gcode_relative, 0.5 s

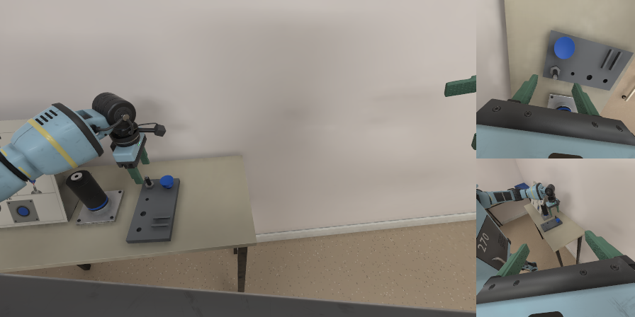R 365 -285 434, 24 88 -41, 97 -24 4, 110. L 508 322 101, -1 0 -100, -99 -13 1, 68. Base. Head 4 46. Camera 94 6 602, 69 5 -72, 7 -100 0

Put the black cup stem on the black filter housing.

T2 G91 G1 X0.6 Y-0.9 Z-41.2 A0.6 B-0.7 C0.0 S49.7
